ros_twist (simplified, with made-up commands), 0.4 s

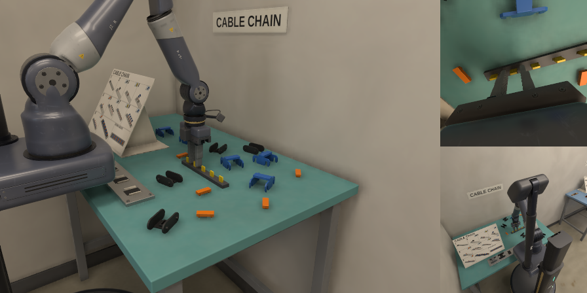R 435 -30 31, 0 0 -100, -1 -100 0, 29. Base. Camera -74 -835 414, 57 75 -33, 80 -60 1

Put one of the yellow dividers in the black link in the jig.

twist: {linear: {x: 0.000, y: 0.002, z: -0.011}, angular: {x: 0.00, y: 0.00, z: 0.00}}
gripper: {position: 0.029}
cmd_vel: {linear: {x: 0.000, y: 0.000}, angular: {z: 0.000}}
